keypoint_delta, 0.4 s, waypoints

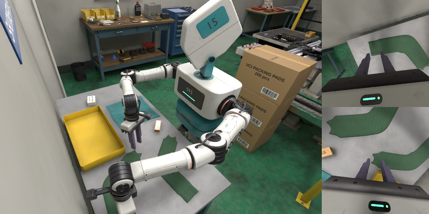R -87 733 608, 9 99 -10, -49 -4 -87, 40. L -98 710 267, -5 100 2, -44 -5 90, 40. Base. Camera 1636, 4 62 78, 100 -6 0

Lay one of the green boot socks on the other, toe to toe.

R500500500 L500525484499500499499500500 B500500500
